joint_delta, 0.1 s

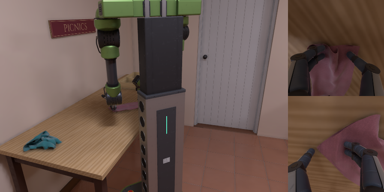R joints -18 4 89 -39 -70 -116, 536 -153 20, 6 -5 -100, -77 64 -8, 76, tips 0 -65 146, 12 28 147, -12 29 147. L joints -15 2 93 -12 -59 -161, 525 123 23, -3 1 -100, 100 3 -3, 55, tips 0 36 146, 12 -35 147, -12 -36 147. Torso joints 708. Base. Camera -1133 547 726, 86 -37 -34, -41 -91 -3

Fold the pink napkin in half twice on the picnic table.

R499500497497501502499t500501499i500500500m500499500 L500501496500502501501t500500500i500500500m500500500 B500500500
